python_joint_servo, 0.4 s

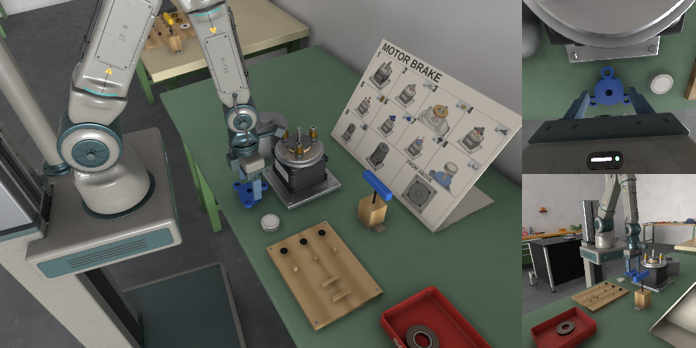R joints -1 29 -1 143 5 8 -15, 361 -2 45, 0 0 -100, 16 -99 0, 74. Torso joints 544. Base. Camera 247 -672 737, 15 70 -70, 95 -29 -8
arm.servo_j([-0.014, 0.502, -0.025, 2.501, 0.096, 0.143, -0.269])
arm.gripper.move(0.074)
torso.move(0.544)
base.move(0.000, 0.000, 0.000)

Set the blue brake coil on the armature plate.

arm.servo_j([-0.005, 0.556, -0.015, 2.494, 0.102, 0.095, -0.266])
